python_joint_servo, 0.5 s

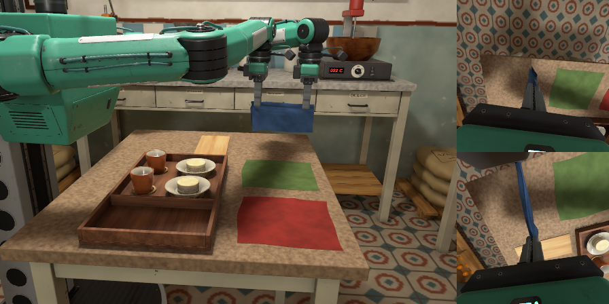R joints 93 -12 -83 65 -90 97 -100, 559 211 152, 0 -1 -100, -5 -100 1, 2. L joints 92 31 -82 75 89 -99 -139, 704 204 151, 0 0 -100, -4 -100 0, 2. Torso joints 532. Base. Camera 609 -867 373, -12 93 -34, 99 13 1
right.servo_j([1.626, -0.213, -1.442, 1.138, -1.574, 1.701, -1.740])
right.gripper.move(0.002)
left.servo_j([1.603, 0.542, -1.435, 1.309, 1.555, -1.725, -2.419])
left.gripper.move(0.002)
torso.move(0.532)
base.move(0.000, 0.000, 0.000)

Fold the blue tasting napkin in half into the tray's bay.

right.servo_j([1.625, -0.215, -1.441, 1.135, -1.573, 1.700, -1.740])
right.gripper.move(0.000)
left.servo_j([1.603, 0.544, -1.435, 1.310, 1.554, -1.725, -2.421])
left.gripper.move(0.000)
base.move(0.000, -0.025, -0.245)
